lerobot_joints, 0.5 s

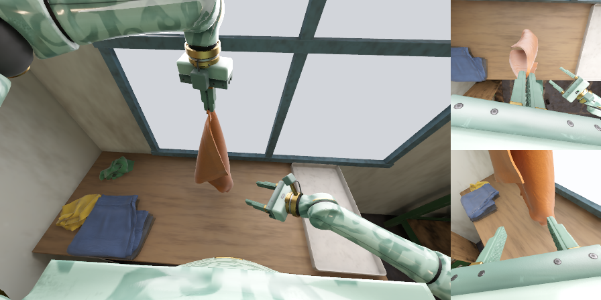R joints 10 48 -52 117 54 -27 -6, 351 -85 1118, 44 74 -50, 86 -51 0, 70. L joints 107 20 -96 89 136 -107 89, 464 65 1387, 8 -1 -100, -23 -97 -1, 4. Torso joints 618. Base. Head 3 50. Camera 90 4 1652, 64 3 -77, 5 -100 0
{"right_j1.pos": 10.2, "right_j2.pos": 48.0, "right_j3.pos": -51.8, "right_j4.pos": 116.8, "right_j5.pos": 54.2, "right_j6.pos": -27.2, "right_j7.pos": -5.9, "right_grip.pos": 64, "left_j1.pos": 107.0, "left_j2.pos": 20.4, "left_j3.pos": -95.5, "left_j4.pos": 88.9, "left_j5.pos": 135.8, "left_j6.pos": -107.3, "left_j7.pos": 89.0, "left_grip.pos": 4, "t1.pos": 617.8, "forward.pos": 0.0, "left.pos": 0.0, "turn_left.pos": 0.0, "pan.pos": 2.9, "tilt.pos": 49.9}

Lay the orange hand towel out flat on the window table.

{"right_j1.pos": 26.8, "right_j2.pos": 51.0, "right_j3.pos": -68.1, "right_j4.pos": 111.1, "right_j5.pos": 79.3, "right_j6.pos": -17.9, "right_j7.pos": -28.7, "right_grip.pos": 52, "left_j1.pos": 106.9, "left_j2.pos": 20.4, "left_j3.pos": -95.5, "left_j4.pos": 88.7, "left_j5.pos": 135.8, "left_j6.pos": -107.4, "left_j7.pos": 88.8, "left_grip.pos": 0, "t1.pos": 617.8, "forward.pos": 0.2, "left.pos": 0.0, "turn_left.pos": 0.0, "pan.pos": 3.0, "tilt.pos": 49.9}
